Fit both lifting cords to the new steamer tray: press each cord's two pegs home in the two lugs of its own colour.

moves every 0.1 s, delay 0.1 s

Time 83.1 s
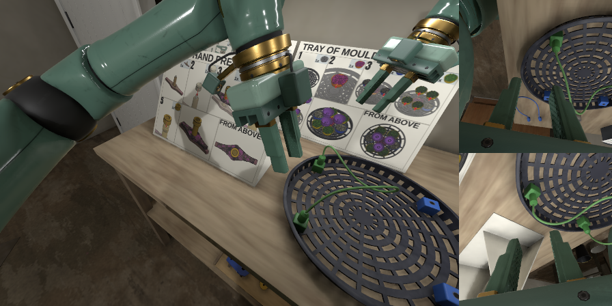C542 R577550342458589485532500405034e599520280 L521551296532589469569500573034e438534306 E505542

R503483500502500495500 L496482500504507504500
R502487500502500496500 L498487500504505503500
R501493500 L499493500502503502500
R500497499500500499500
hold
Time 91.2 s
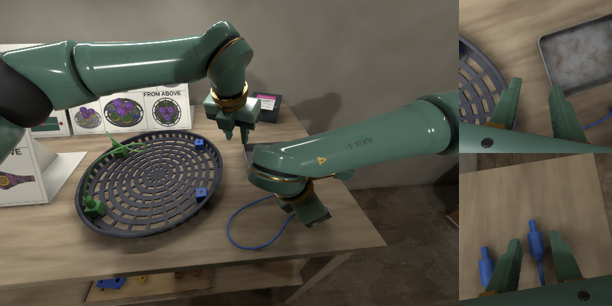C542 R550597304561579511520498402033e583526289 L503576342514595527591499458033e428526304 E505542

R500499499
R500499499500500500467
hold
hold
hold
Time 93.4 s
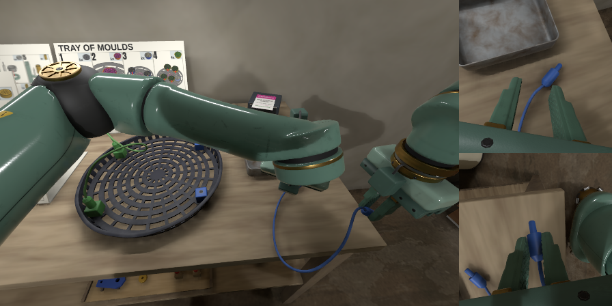C542 R569585296497600499522500402016e628535252 L535585318524582552591499459033e452530304 E505542

R507496497499500506500 L511503490503500499500e515493495
R504497498499500503500 L506501495502500499500
hold
R499500499500500500500
hold
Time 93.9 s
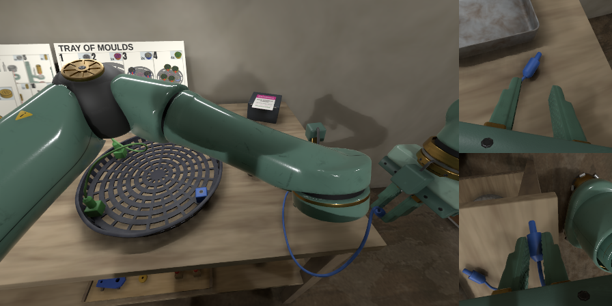C542 R573584294487599496522499402016e631537245 L540587313526579556591499459033e458529302 E505542

hold
L500499499
L500499500500501500500
L499500502500504500500
L498502504500507500500
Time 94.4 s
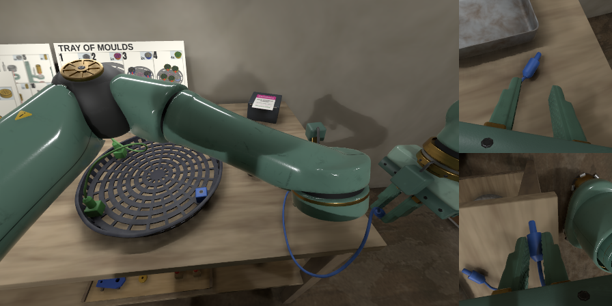C542 R573584294487599497522500402016e631537245 L540587314527579556591499458033e458529302 E505542

L498504506500511500500
L498506507500514500500
L498507508500515500500
L500508509500514500500
L504514511499510500500
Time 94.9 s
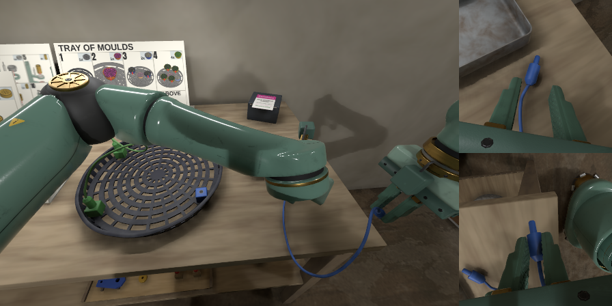C542 R573584294487599497522500402016e631537245 L539590317538579548579500438033e450533305 E505542

L508520513499507499500
L509519512
L507515508
L504508503501500500500
hold
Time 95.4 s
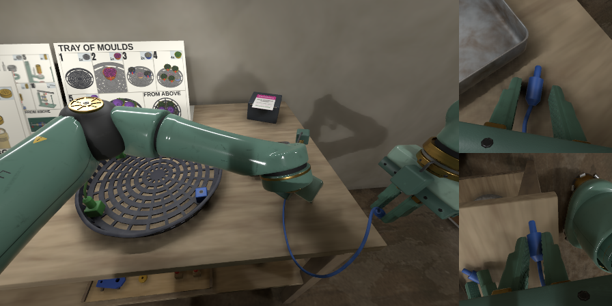C542 R573584294487599497522500402016e631537245 L543599323543579544573499432033e449542305 E505542

hold
hold
L500499500500500500467
hold
hold
hold
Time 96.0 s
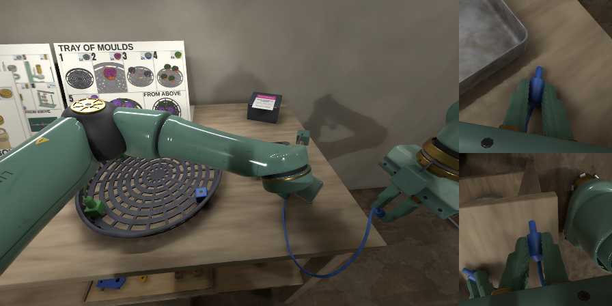C542 R573584294487599497522500402016e631537245 L543599323543579544573499432016e449542305 E505542

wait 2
R499497500499500504500 L498489499497500502500
R497494500498501508500 L497478499495499505500
R492492499498501510500 L493470500492496508500
R487492500498501511500 L489469501490493509500
R482493502498501510500 L485477505490490508500
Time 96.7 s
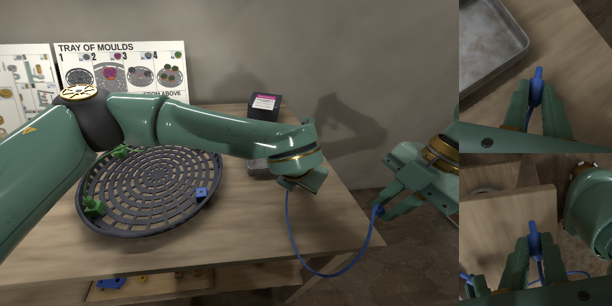C542 R571582294478597495521499402016e631538244 L542592323536584540575499434016e450535305 E505542

R479494504499501507500 L482486508491487507500
R478495505499501505500 L480492509491485506500
R478495504499501505500 L479494509491484505500
R477495504500501505500 L479495509491484505500
R477496505500501504500 L480495509491484505500
